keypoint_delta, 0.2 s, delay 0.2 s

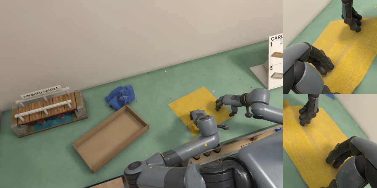R 372 1008 683, -5 100 4, -79 -7 60, 51, tips 17 13 123, 27 81 125, 6 81 125, -16 81 121. L 228 1008 610, -1 100 7, 4 7 -100, 49, tips 17 -15 123, 27 -80 125, 6 -81 125, -16 -81 121. Camera 1027, -5 77 63, 100 7 0

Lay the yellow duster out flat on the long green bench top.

R505502501504501497496500503t500498500i500500500m500500501r500500500 L504503494499500495499499505t500504501i500499500m500499500r500499500
